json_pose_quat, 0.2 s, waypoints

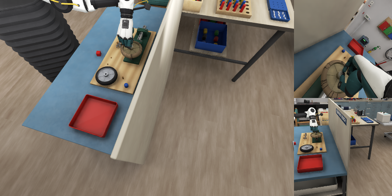R 544 -442 110, 0 0 -100, -44 -90 0, 3, tips 18 34 106, 18 59 108, 7 43 74, -10 40 66, -21 39 59. Base. Camera 465 -1047 647, 12 44 -89, 96 -29 -2
{"arm": {"position": [0.544, -0.442, 0.110], "rotation": [0.000, -0.975, 0.224, 0.000], "gripper": 0.003, "thumb": [0.018, 0.034, 0.106], "index": [0.018, 0.059, 0.108], "middle": [0.007, 0.043, 0.074], "ring": [-0.010, 0.040, 0.066], "little": [-0.021, 0.039, 0.059]}, "base": [0.000, 0.000, 0.000]}

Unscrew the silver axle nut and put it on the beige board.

{"arm": {"position": [0.543, -0.443, 0.109], "rotation": [0.001, -0.997, 0.082, 0.000], "gripper": 0.000, "thumb": [0.019, 0.045, 0.100], "index": [0.020, 0.047, 0.101], "middle": [0.007, 0.043, 0.071], "ring": [-0.010, 0.040, 0.063], "little": [-0.020, 0.039, 0.056]}}
